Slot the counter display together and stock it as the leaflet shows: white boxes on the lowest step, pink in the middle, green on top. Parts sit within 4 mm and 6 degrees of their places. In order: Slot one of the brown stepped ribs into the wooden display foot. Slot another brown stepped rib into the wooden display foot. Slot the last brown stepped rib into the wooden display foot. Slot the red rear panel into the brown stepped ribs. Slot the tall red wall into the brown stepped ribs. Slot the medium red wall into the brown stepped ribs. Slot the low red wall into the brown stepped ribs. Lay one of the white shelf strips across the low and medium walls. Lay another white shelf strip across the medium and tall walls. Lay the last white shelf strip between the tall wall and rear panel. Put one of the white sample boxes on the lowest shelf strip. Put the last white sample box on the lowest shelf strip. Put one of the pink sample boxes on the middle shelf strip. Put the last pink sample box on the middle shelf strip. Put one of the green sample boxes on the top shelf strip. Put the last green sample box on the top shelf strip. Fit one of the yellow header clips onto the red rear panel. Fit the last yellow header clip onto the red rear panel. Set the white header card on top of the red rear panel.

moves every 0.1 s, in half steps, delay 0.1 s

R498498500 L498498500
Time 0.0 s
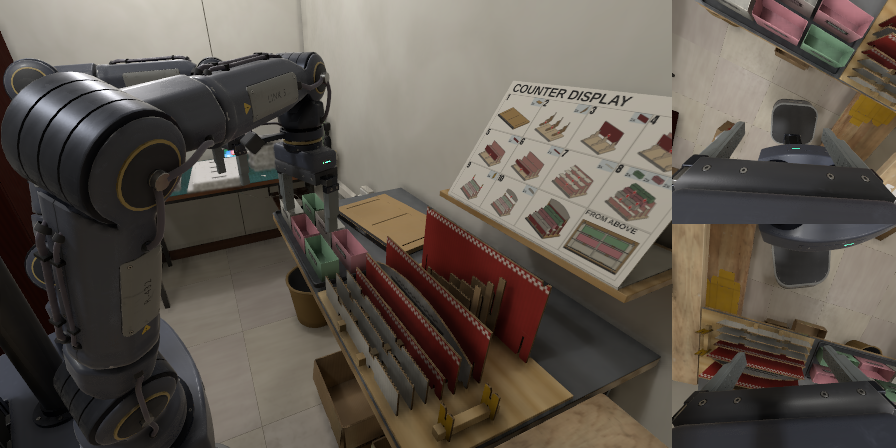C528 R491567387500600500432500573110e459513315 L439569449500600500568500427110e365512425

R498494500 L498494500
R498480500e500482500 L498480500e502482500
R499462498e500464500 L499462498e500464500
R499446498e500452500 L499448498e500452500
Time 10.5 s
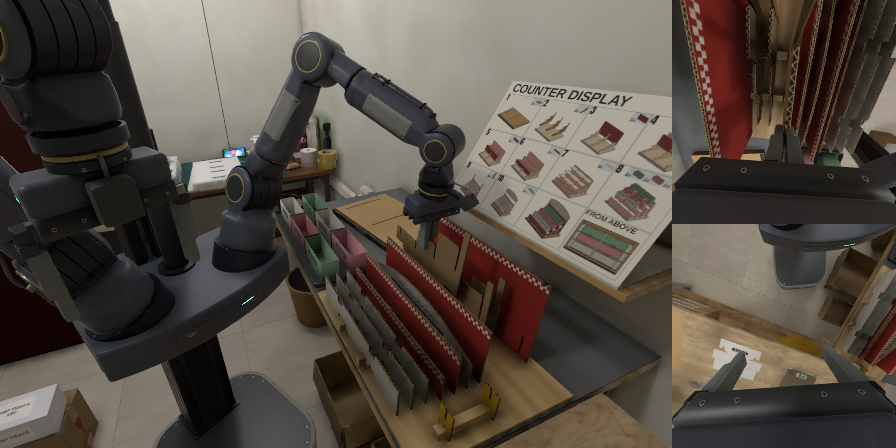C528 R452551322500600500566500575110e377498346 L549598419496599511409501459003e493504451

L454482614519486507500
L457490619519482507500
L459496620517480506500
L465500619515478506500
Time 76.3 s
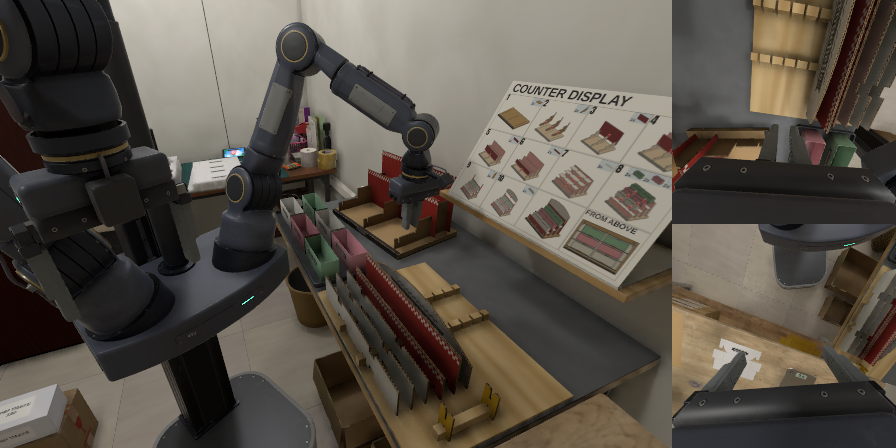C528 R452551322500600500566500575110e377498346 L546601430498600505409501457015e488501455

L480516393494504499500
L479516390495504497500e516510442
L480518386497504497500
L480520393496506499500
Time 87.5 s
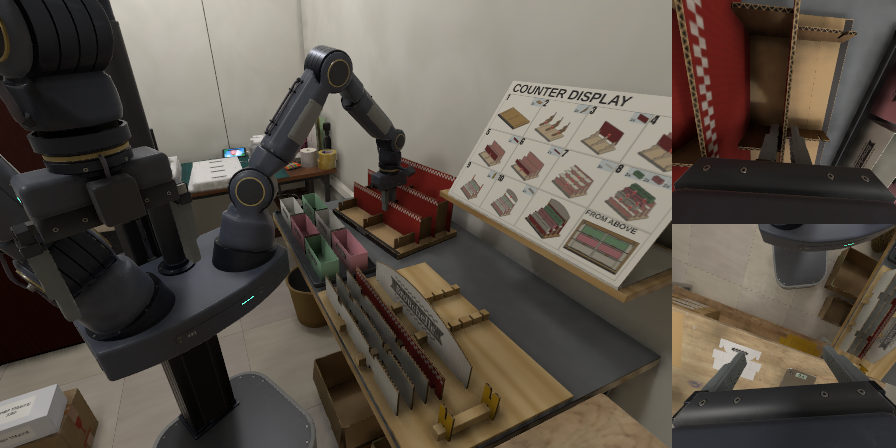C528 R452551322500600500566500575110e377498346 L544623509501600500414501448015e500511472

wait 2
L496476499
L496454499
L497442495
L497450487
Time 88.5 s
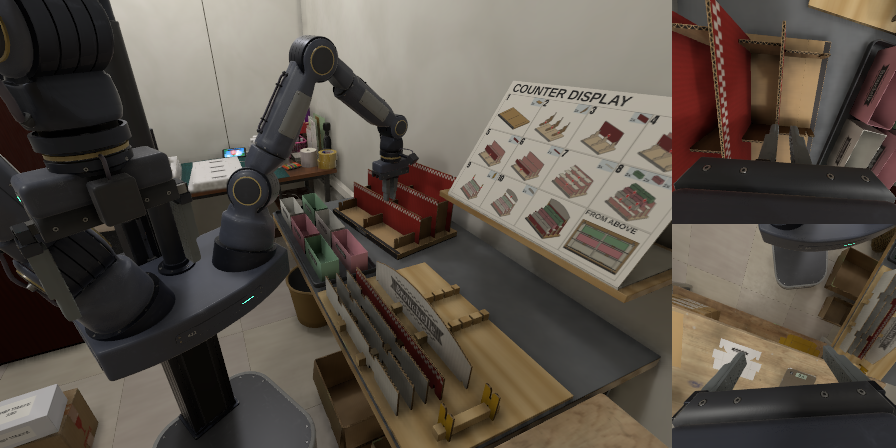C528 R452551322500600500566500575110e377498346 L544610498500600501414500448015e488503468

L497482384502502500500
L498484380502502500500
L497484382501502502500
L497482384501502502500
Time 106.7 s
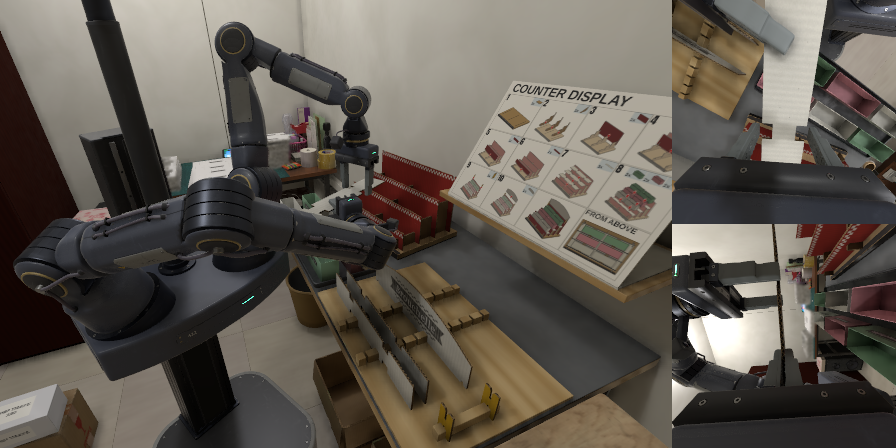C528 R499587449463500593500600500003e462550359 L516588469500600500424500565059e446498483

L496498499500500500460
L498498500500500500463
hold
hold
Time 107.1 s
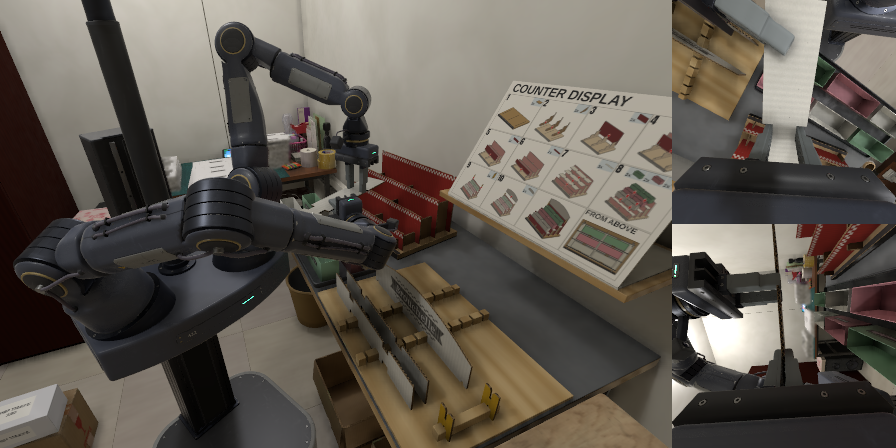C528 R499587449463500593500600500003e462550359 L516588469500600500424500565031e446498483

hold
hold
R496498501500500500519
hold
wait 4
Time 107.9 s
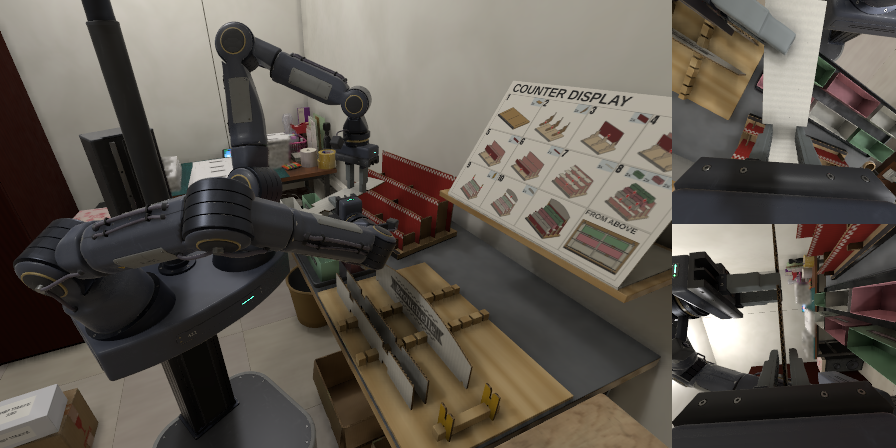C528 R499587449463500593500600500022e462550359 L516588469500600500424500565031e446498483

hold
hold
R505500479 L487498520
R510502457500500498500 L480498540500498500500
R514502440498498491500 L479502555500494498500
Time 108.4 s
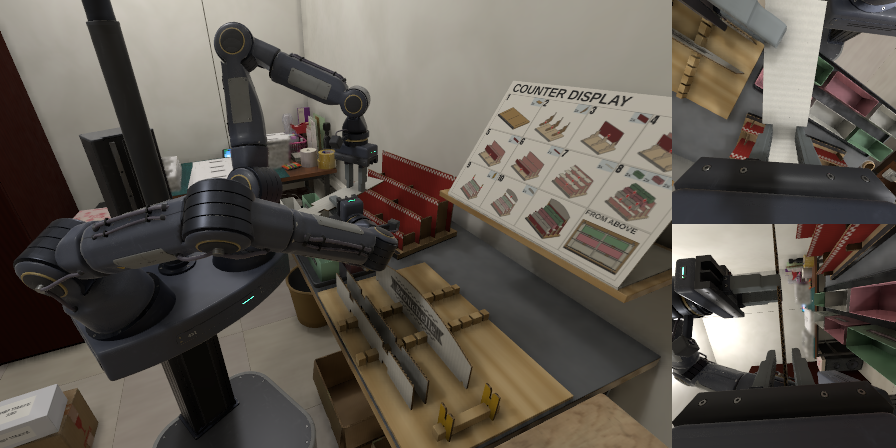C528 R501587445463500593501600500022e461550357 L515588473500600500424500565031e443499484

R514502433497494485503 L483506562503488497500
R515502428495488476500 L488512577507476496500
R514506423495484470500 L492516593507466496500
R512504425494484466500 L493516599507460496500
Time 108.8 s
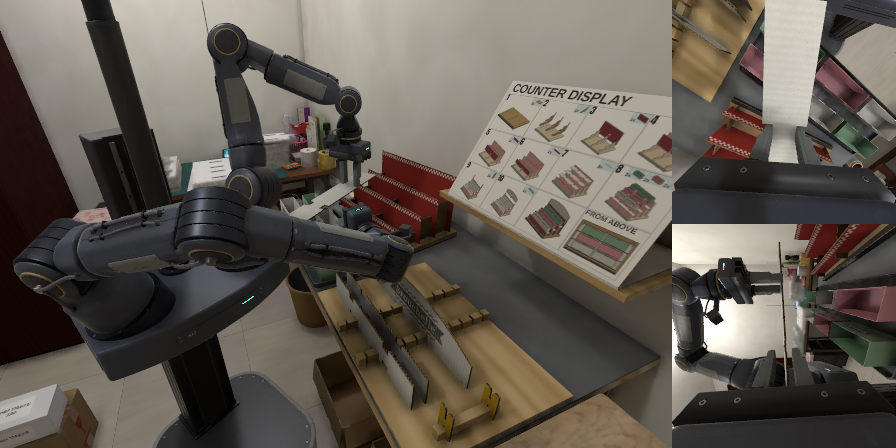C528 R504588430458509590516599498025e461552355 L513591488502600503415500552031e440498482

R508502430494484466494 L496510596507460498500
R507498436494482466500 L501504591505460497500
R506498440494482464493 L508502588502460499500
R504496448494482466500 L515498576500460500500
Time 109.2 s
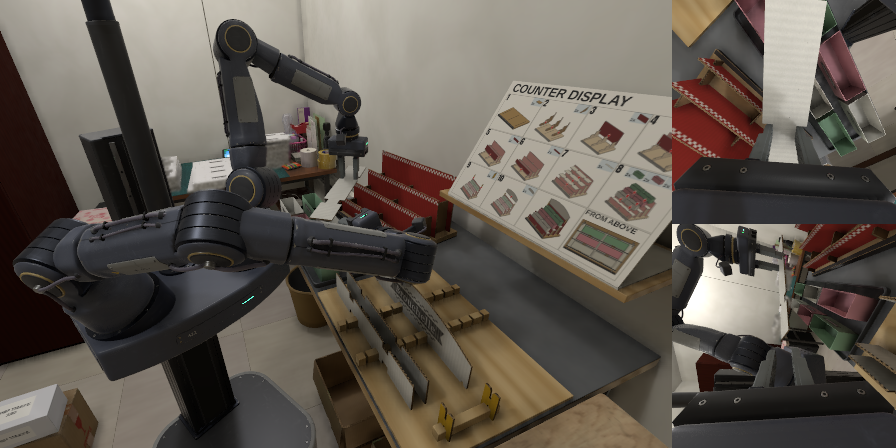C528 R507589416452524584540592497018e461552354 L513593507502600506403501526031e447497479

R503492451494482466500 L517494566498460501500
R500492457494482466500 L520496554496460499500
R499492461494482466500 L519500548496460499500
R498492465494482466500 L519506540496460499500
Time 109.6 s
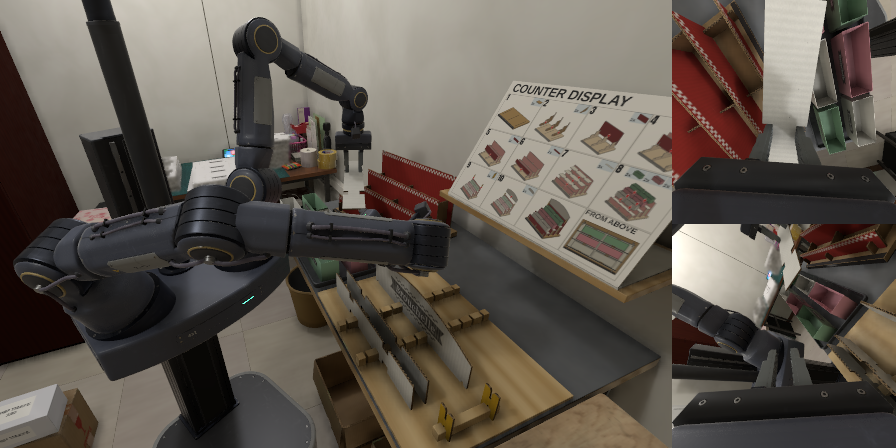C528 R508588407449540577561579500018e461550355 L517593519500600504400500497031e463496475

R499494469494482466503 L517510531494460499500
R499498471494482466500 L513520524496458499500
R498502473494482466497 L508528516497460497500
R500506473494480466500 L506544510499462498500
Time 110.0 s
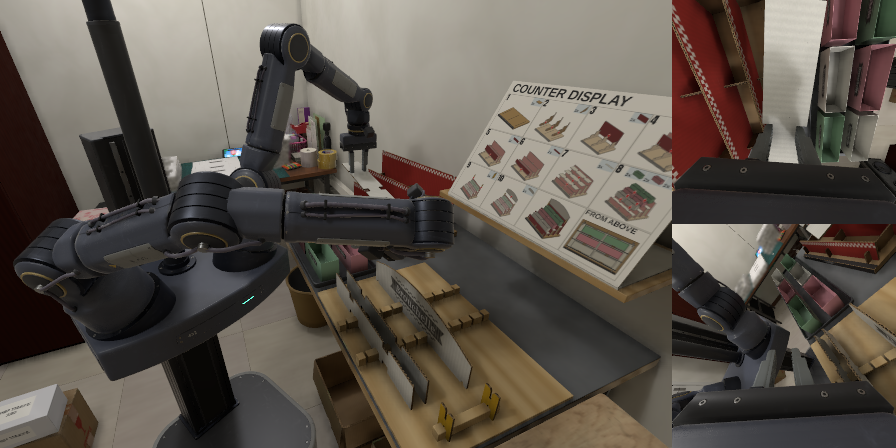C528 R508588401452555568578562506021e459545355 L521597525500600501405500468031e478499471

R503510472494480466500 L502558507499464498500
R505518470493482468500 L500578502500472500500
R507526469494482466500 L498588501500480500500
R512536468491482467500 L496576499500490500500
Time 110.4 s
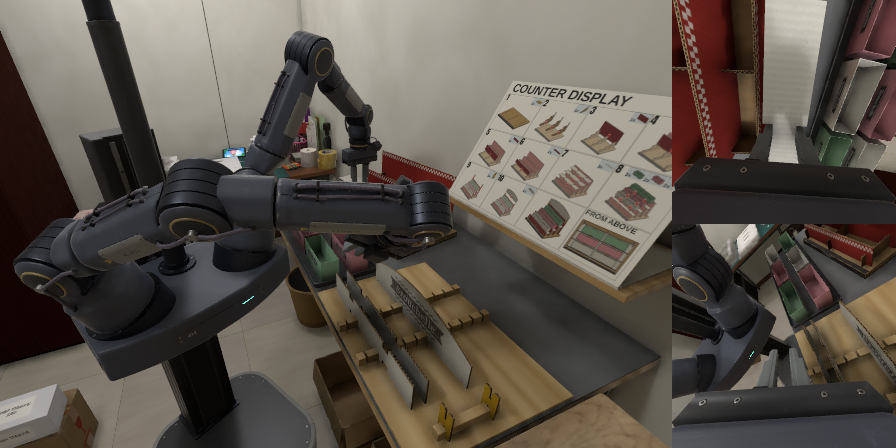C528 R510592395458568560590542515015e457541355 L522612526500600500414500450031e492506470

R514544466491482467500 L496556501
R515552464491482467500 L496528499
R518558461492482465500 L498510500
R520564458494482466500
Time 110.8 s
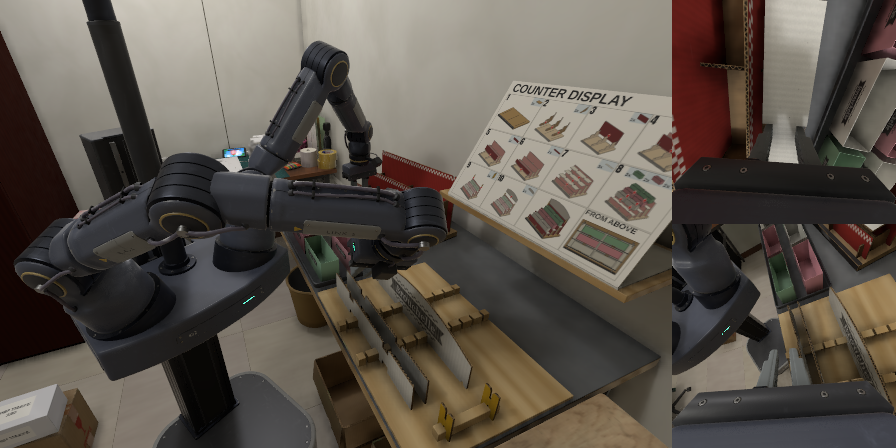C528 R514602388468580551594521525015e455539353 L522620526500600500414500448031e497509472

R523568456494482466500
R521566462495484470500
R516558469496488474500
R509550481497492485500
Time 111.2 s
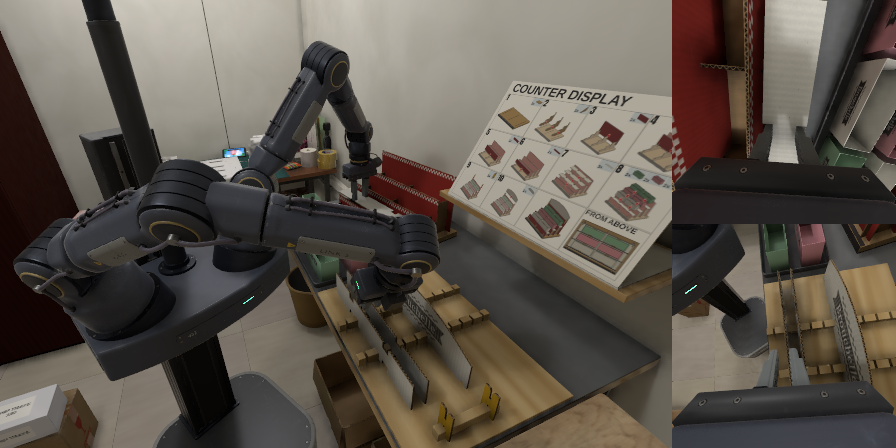C528 R519616380481587545593502536015e455541349 L522620526500600500414500448031e498509472

R502538490
R499522498499500498500
hold
hold
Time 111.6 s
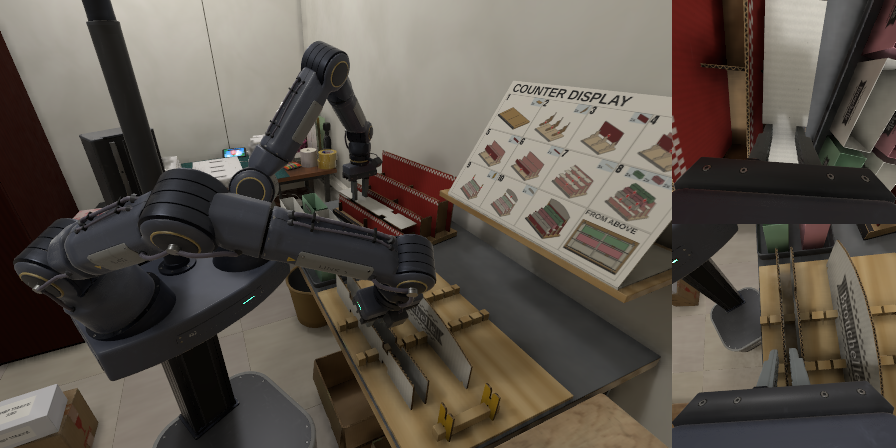C528 R519621379483588544593500537015e455543348 L522620526500600500414500448031e498509472

hold
R498522500 L503502505
R498548500 L508506508
R498558501 L508510508
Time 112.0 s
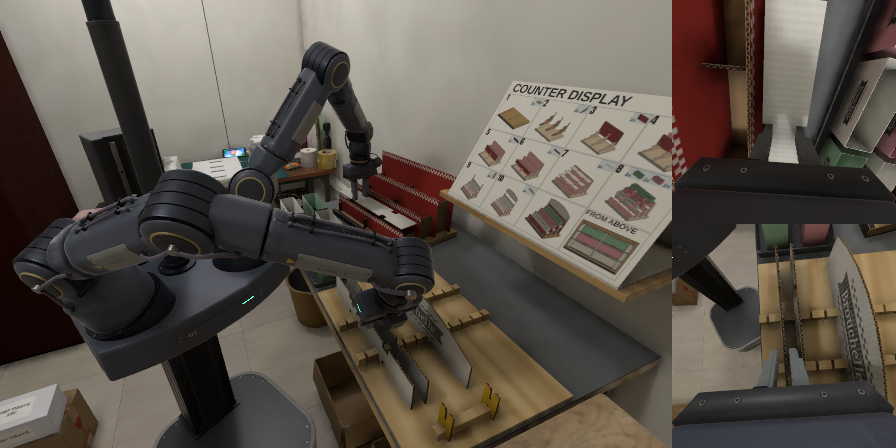C528 R519626379483588544593500537015e456545348 L523621527500600500414500448031e499511472

R498548501 L507510506
R496526501 L503512505
L500516502
L496522499
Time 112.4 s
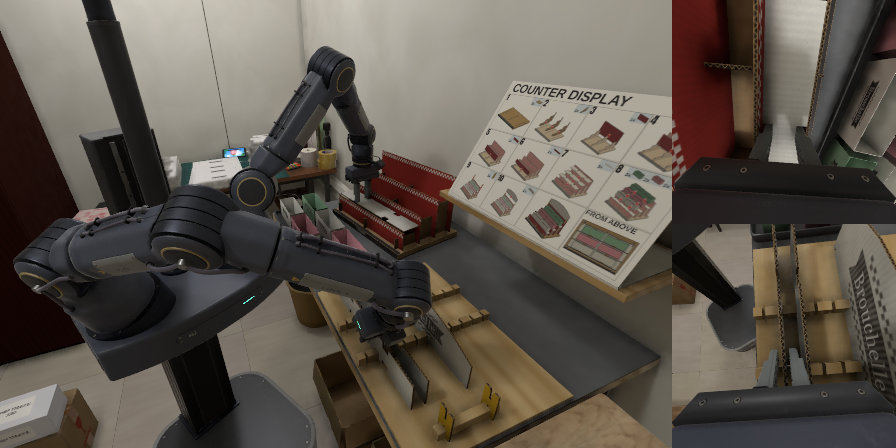C528 R519633379483588544593500537015e458548348 L524624528500600500414500448031e501513473

L494524499
L494522499
L496514499
L496508499
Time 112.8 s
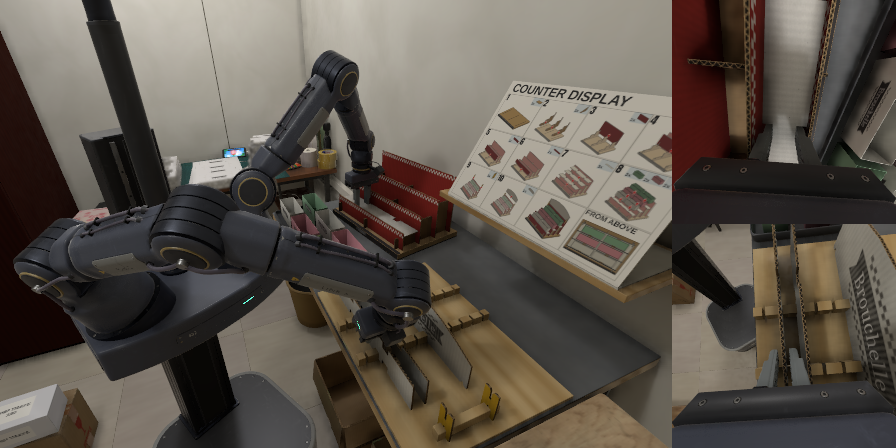C528 R519632379483588544593500537015e458548348 L524628527500600500414500448031e504515474

hold
hold
hold
R498498500500500500485 L498498500500498500514
L498498500500498500504
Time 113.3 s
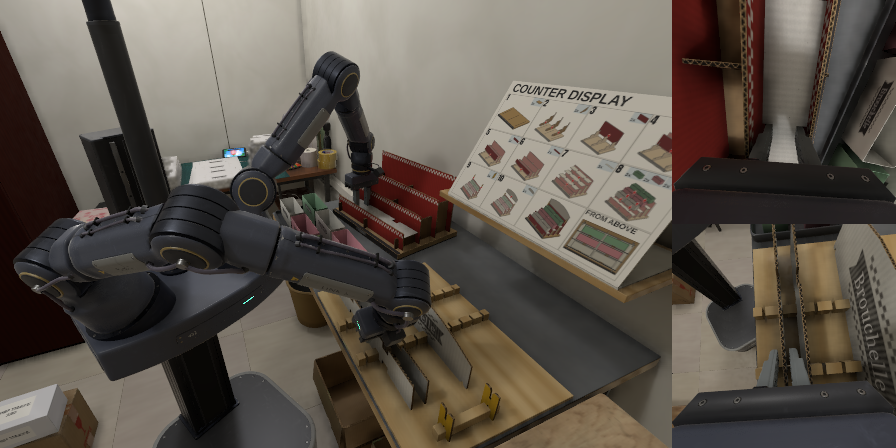C528 R519632379483588544593500537015e458548348 L524629527500600500415500448031e504515474

hold
hold
hold
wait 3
R496476501 L496480501
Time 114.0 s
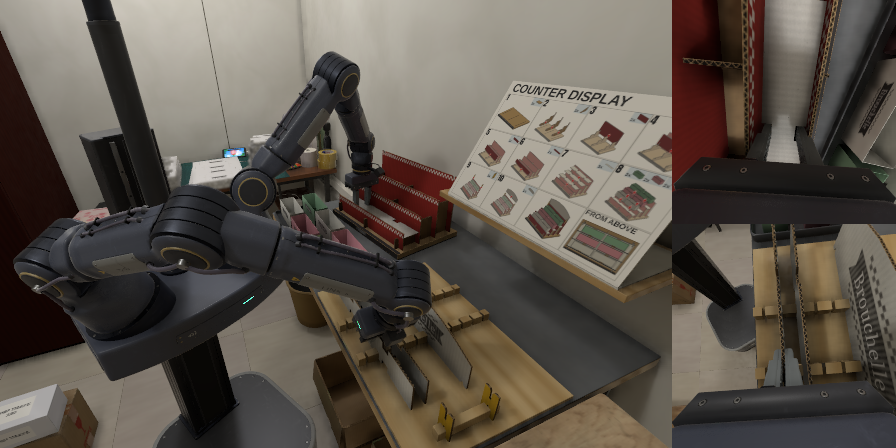C528 R519632379483588544593500537003e458548348 L524629527500600500415500448035e504515474

R496452501502500500500 L496462501
R495428503503502505500 L495452497500502498500
R493418502507506514500 L496456493500504498500
R489412510509510525500 L499452485500508500500
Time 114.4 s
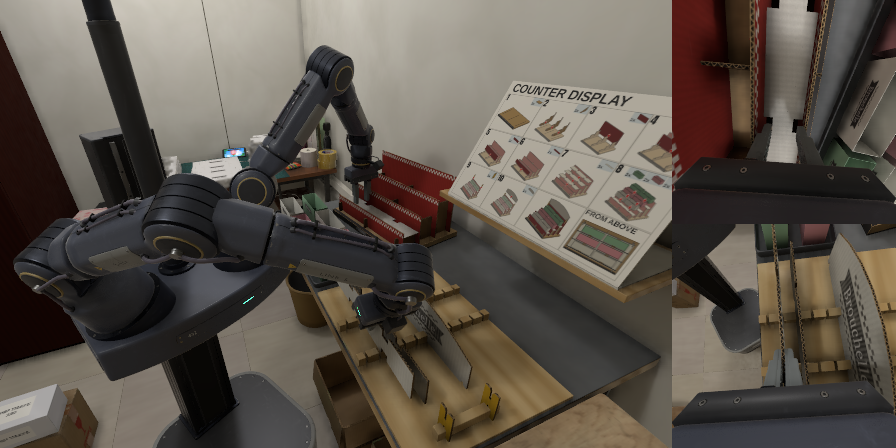C528 R519620379480586546594503535003e456544348 L523621527501600501414501449035e499510473

R484418515511514531500 L499448477500514502503
R480428524510516535500 L498438467498520500500
R476438531508518535500 L494434457498526500508
R474448541506518536500 L495426452498530500500
